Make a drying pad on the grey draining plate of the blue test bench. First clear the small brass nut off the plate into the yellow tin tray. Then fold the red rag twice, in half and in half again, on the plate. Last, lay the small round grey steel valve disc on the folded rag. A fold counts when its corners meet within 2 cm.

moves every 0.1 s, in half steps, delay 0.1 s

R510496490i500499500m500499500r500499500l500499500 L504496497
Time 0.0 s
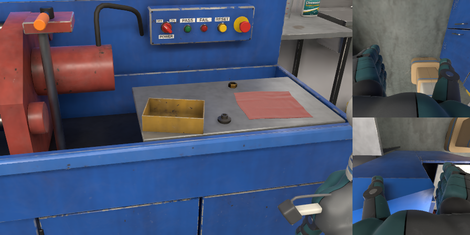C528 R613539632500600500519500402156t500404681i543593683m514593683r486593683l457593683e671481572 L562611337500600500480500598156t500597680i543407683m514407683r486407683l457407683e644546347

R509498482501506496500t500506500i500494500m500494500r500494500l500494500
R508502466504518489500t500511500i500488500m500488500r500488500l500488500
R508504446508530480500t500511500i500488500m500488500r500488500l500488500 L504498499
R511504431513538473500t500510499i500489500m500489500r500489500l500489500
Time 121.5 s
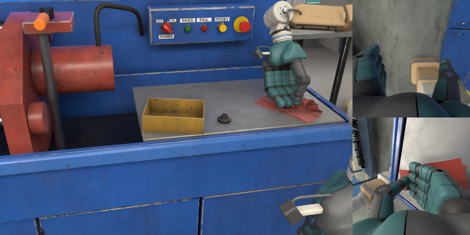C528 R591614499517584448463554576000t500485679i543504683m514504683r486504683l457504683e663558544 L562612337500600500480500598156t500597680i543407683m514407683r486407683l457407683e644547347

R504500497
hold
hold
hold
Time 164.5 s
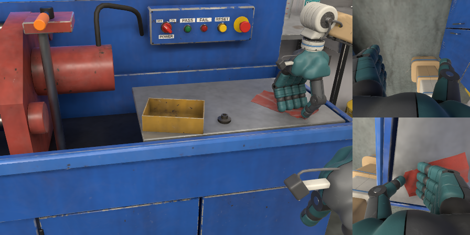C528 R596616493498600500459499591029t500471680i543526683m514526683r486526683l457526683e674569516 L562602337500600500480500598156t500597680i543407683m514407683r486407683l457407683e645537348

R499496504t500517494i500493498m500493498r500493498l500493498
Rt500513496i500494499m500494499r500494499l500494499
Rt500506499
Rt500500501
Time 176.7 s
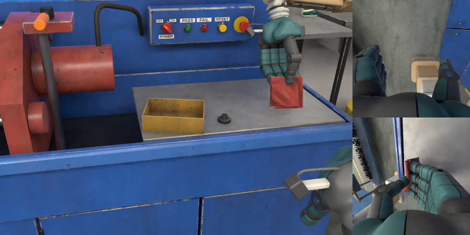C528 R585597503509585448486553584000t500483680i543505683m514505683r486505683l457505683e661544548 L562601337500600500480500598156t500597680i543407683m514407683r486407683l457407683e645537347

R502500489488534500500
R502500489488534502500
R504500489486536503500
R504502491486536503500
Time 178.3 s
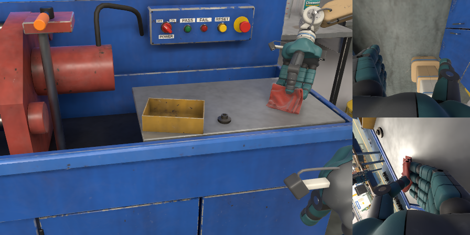C528 R596614520466571438534571562000t500484679i543505683m514505683r486505683l457505683e696537561 L562601337500600500480500598156t500597680i543407683m514407683r486407683l457407683e644536347

hold
hold
hold
R502496500
hold
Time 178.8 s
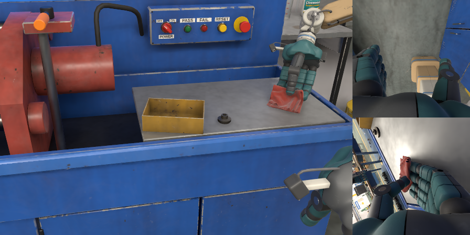C528 R597615521466571438534570562000t500484679i543505683m514505683r486505683l457505683e697537561 L562601337500600500480500598156t500597680i543407683m514407683r486407683l457407683e644536347

Rt500512495i500498498m500498498r500498498l500498498
Rt500500499i500509500m500509500r500509500l500509500
Rt500492501i500512500m500512500r500512500l500512500
Rt500489501i500513500m500514500r500514500l500513500
Ri500511501m500512501r500512501l500511501
Rt500494501m500507501r500507501
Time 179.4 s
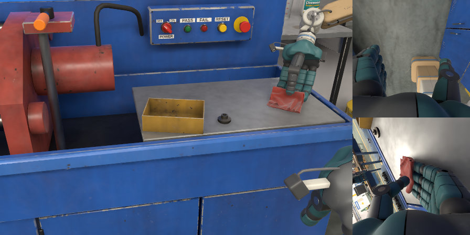C528 R597615521466571438534570562010t500480680i543516683m514516683r486516683l457516683e697537561 L562601337500600500480500598156t500597680i543407683m514407683r486407683l457407683e644536347

hold
Ri500501500m500501500r500501500l500501500
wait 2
R511492516i500501500
R520484531
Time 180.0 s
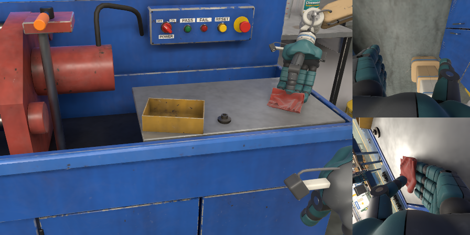C528 R597615521466571438534570562021t500475680i543522684m514522684r486522684l457522684e697537561 L562601337500600500480500598156t500597680i543407683m514407683r486407683l457407683e644536347

R523472532509500496500
R519462523518500490500
R508456511526500485500
R502458500529500482500
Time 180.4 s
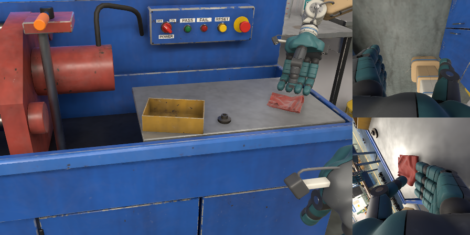C528 R601610528469576444537565567022t500475680i543522684m514522684r486522684l457522684e698527567 L562601337500600500480500598156t500597680i543407683m514407683r486407683l457407683e644536347

R497466493529508482500
R492476489528516484500t500497500i500503500m500503500r500503500l500503500
R489484484524520485500t500493500i500507500m500507500r500507500l500507500
R486486482522522486500
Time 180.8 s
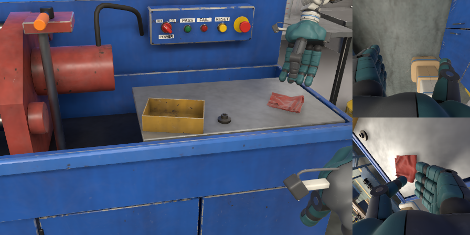C528 R600604527477590463548544576022t500474680i543523684m514523684r486523684l457523684e693520570 L562601337500600500481500598156t500597680i543407683m514407683r486407683l457407683e644536347

R486492480521522484500
R484496479521524482500
R479502478521524482500
R477506474519524482500
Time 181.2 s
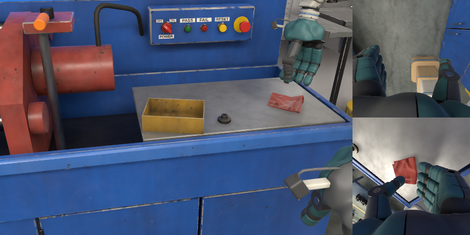C528 R596603523484597482565525572035t500469680i543529684m514529684r486529684l457529684e685533563 L562601337500600500480500598156t500597680i543407683m514407683r486407683l457407683e644537347

R479512474517526482500
R481514473515526483500
R485512476511520486500
R490510482508512488500
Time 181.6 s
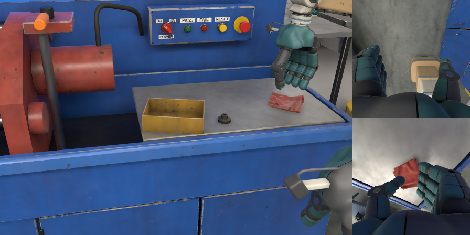C528 R591606519494600496580507560035t500468680i543529684m514529684r486529684l457529684e673550547 L562602337500600500480500598156t500597680i543407683m514407683r486407683l457407683e645537347

R498504488503506493500
hold
hold
hold
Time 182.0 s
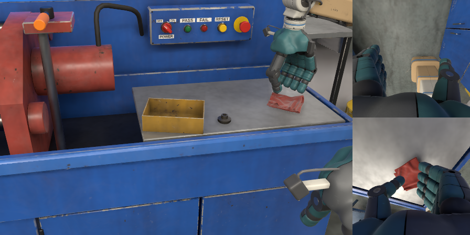C528 R589607516500600500584500555035t500468680i543529684m514529684r486529684l457529684e668554540 L562602337500600500480500598156t500597680i543407683m514407683r486407683l457407683e645537347

R498512500500498502500t500498500i500502500m500502500r500502500l500502500
R494526501500494502500
R494532503498492502500
R496526501498494502500
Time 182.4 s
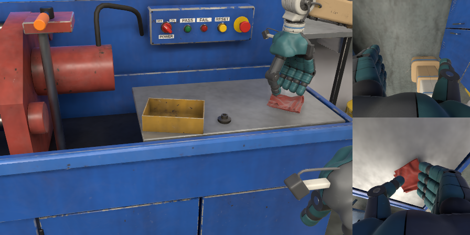C528 R589611517499600500582501557038t500467680i543530684m514530684r486530684l457530684e669555539 L562601337500600500480500598156t500597680i543407683m514407683r486407683l457407683e645537347

R500514500
R502502500
hold
hold
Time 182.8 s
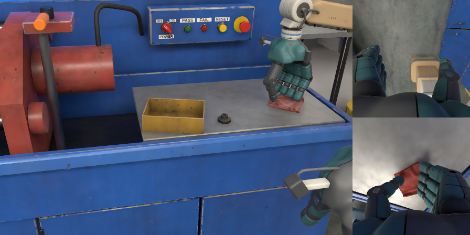C528 R588615517499600499581502559039t500466681i543531684m514531684r486531684l457531684e670556538 L562601337500600500480500598156t500597680i543407683m514407683r486407683l457407683e645537347

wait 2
R502498498
R502502498
R502506500
R504508499
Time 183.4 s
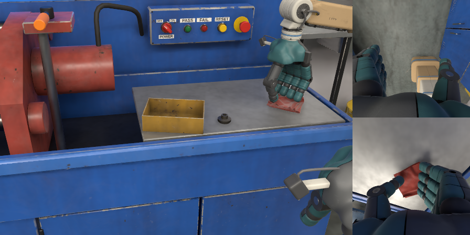C528 R588616517498600499581502559039t500466681i543531684m514531684r486531684l457531684e670557537 L562601337500600500480500598156t500597680i543407683m514407683r486407683l457407683e645537347

R504508499
R502496500
hold
Rt500499500
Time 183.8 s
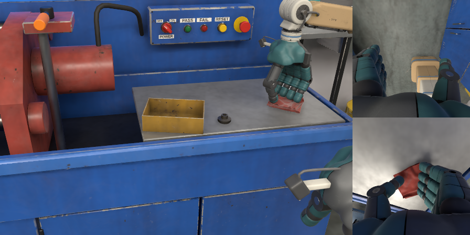C528 R588616517499600499581502559039t500466680i543531684m514531684r486531684l457531684e670557537 L562602337500600500480500598156t500597680i543407683m514407683r486407683l457407683e645537347

hold
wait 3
R504498497l500501500
R504500497r500501500
hold
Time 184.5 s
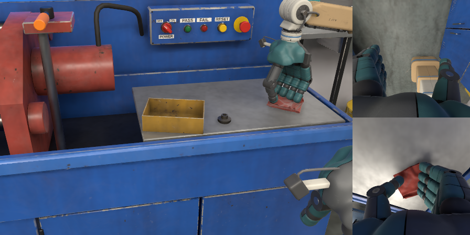C528 R588617517498600499581502559039t500466680i543531684m514531684r486531684l457531684e670557537 L562601337500600500480500598156t500597680i543407683m514407683r486407683l457407683e645537347

R502502500
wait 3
R502502498t500496500i500503500m500504500r500504500l500504500
R499502496
R497502494t500492500i500505500m500507500r500507500l500507500
